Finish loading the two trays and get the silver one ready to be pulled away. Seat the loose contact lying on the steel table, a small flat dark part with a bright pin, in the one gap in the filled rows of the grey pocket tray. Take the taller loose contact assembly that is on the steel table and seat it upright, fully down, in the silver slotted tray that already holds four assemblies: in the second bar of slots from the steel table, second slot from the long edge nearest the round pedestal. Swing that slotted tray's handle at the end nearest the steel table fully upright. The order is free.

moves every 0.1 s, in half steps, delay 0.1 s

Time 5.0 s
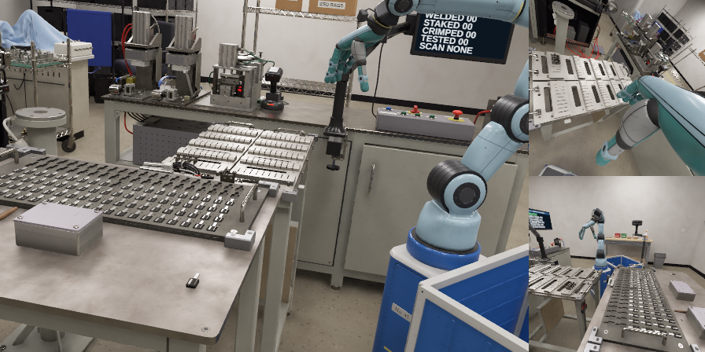C519 R558544595500600499443501582114t518487647i525624648m505625649r485625645l467623622e687495581

hold
Rm500498500
Ri497500500m500477498r500488501l500497501
Ri495500500m500448482r500451492l502474508
Ri494500499m502437454r502431465l507437495
Rm503457450r503444437l509430461
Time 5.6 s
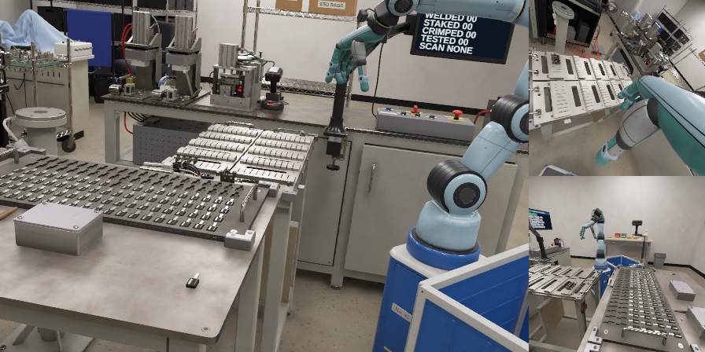C519 R558544595500600499443501582097t518487647i521623648m504582637r485588641l468604629e687495581

Ri498502499m502483466r503476446l506457446
Rl501490459
Rm500499493l500501485
Ri499500500m500500495l500501494
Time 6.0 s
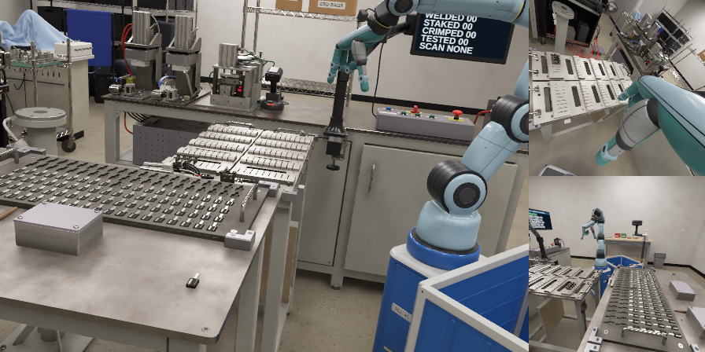C519 R558544595500600499443501582082t518487647i518621649m507552593r488548579l474546575e687495581

R495502489500498500500t500503501i500496500
R489504473500496500500t500507501i500493500
R479506449500492500500t500510501i500491500
R472510429500490500500t500510500i500491500
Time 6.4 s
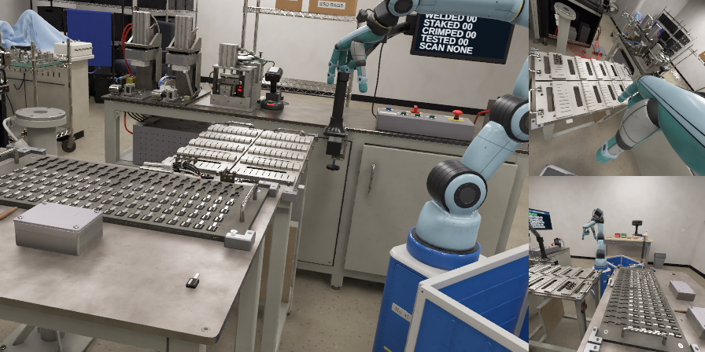C519 R557544593500600499442501581073t518493648i518614649m507552589r488548579l474546571e686495582

R462514407500488500500t500510500i500490500
R456518389498484500500t500510500i500490498
R449518378498482500500t500510500i500490492
R445520373498482500500t500510495i500490486
